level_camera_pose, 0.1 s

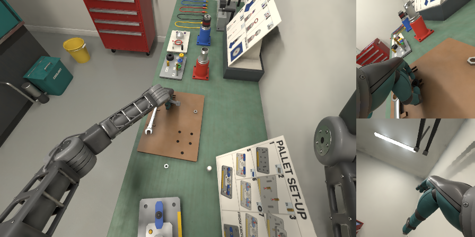R 199 -95 359, -13 37 92, 5 -92 38, 96, tips 15 -12 123, 21 106 124, 4 106 125, -13 107 122. L -46 679 483, 0 100 0, -18 0 -98, 13, tips 17 -27 107, 17 -67 108, 6 -44 74, -10 -40 66. Base. Head 6 60. Camera 1597, 0 87 50, 100 0 0
R550476340487537592505408538096t500500500i500500500m500500500r500500500 L489670371500600500482500402013t500500500i500500500m500500500r500500500 B500500500 E500500

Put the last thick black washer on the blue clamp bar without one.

L489670371500600500482500402010t500499499i500505500
